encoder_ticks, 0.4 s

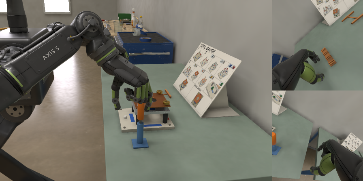R joints 83 88 -53 122 78 -90 46, 393 -400 248, 1 0 -100, 97 -26 1, 41, tips 15 9 124, 15 85 126, 7 44 74, -10 40 66, -22 39 60. L joints 72 91 -76 81 102 -51 -17, 441 587 92, 0 -1 -100, -100 5 0, 46, tips 15 -16 125, 23 -77 125, 6 -78 126, -10 -40 66, -21 -39 60. Torso joints 395. Base. Camera 318 -952 517, 14 92 -37, 99 -14 2
2993,3050,1448,3442,2937,1020,2577,41,15,9,124,15,85,126,7,44,74,-10,40,66,-22,39,60,2868,3088,1189,2970,3206,1470,1851,46,15,-16,125,23,-77,125,6,-78,126,-10,-40,66,-21,-39,60,395,0,0,2048

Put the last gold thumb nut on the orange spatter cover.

2992,3050,1448,3442,2937,1021,2577,40,14,9,124,15,85,125,7,44,74,-10,40,66,-21,39,60,2836,3046,1182,2796,3296,1481,1715,46,15,-16,125,23,-78,125,6,-78,126,-10,-40,66,-21,-39,59,395,0,0,2048
